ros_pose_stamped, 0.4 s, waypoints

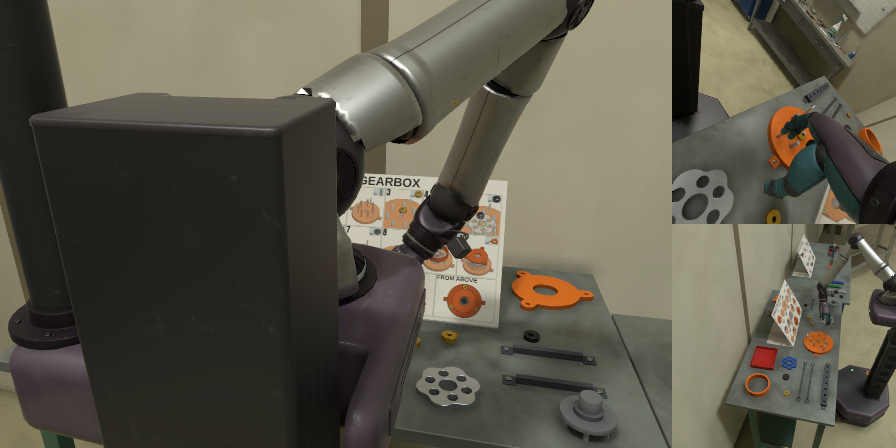R 410 -13 104, 0 0 -100, -43 90 0, 76, tips 15 1 124, 24 92 125, 6 92 125, -10 41 66, -21 39 60. Base. Camera -351 -159 586, 89 27 -36, 28 -96 -1
pose: {position: {x: 0.4101, y: -0.0127, z: 0.1040}, orientation: {x: 0.222, y: -0.975, z: -0.001, w: 0.001}}
gripper: {position: 0.0764}
thumb: {thumb_x: 0.0153, thumb_y: 0.0009, thumb_z: 0.1244}
index: {index_x: 0.0236, index_y: 0.0923, index_z: 0.1253}
middle: {middle_x: 0.0062, middle_y: 0.0922, middle_z: 0.1253}
ring: {ring_x: -0.0098, ring_y: 0.0407, ring_z: 0.0657}
little: {little_x: -0.0209, little_y: 0.0389, little_z: 0.0597}
base: {forward: 0.0000, left: 0.0000, turn_left: 0.000}

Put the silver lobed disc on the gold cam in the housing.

pose: {position: {x: 0.3971, y: -0.1062, z: 0.0601}, orientation: {x: -0.065, y: -0.998, z: -0.002, w: 0.001}}
gripper: {position: 0.0760}
thumb: {thumb_x: 0.0155, thumb_y: 0.0009, thumb_z: 0.1241}
index: {index_x: 0.0236, index_y: 0.0925, index_z: 0.1253}
middle: {middle_x: 0.0060, middle_y: 0.0919, middle_z: 0.1251}
ring: {ring_x: -0.0099, ring_y: 0.0406, ring_z: 0.0659}
little: {little_x: -0.0206, little_y: 0.0389, little_z: 0.0598}
base: {forward: 0.0001, left: -0.0001, turn_left: 0.000}
